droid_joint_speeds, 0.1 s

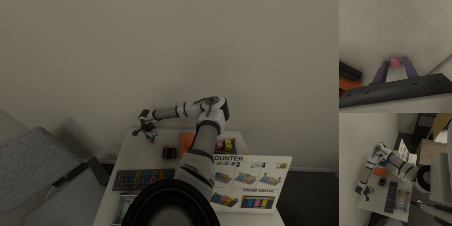R joints 32 96 -116 109 -92 63 -63, 673 143 16, 0 1 -100, 65 76 0, 42. Torso joints 681. Base. Camera 251 2 695, 71 2 -71, 2 -100 0

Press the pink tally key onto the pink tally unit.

[0.00, 0.00, 0.00, 0.00, 0.00, 0.00, 0.00, 0.62, 0.000, 0.000, 0.000, 0.00]
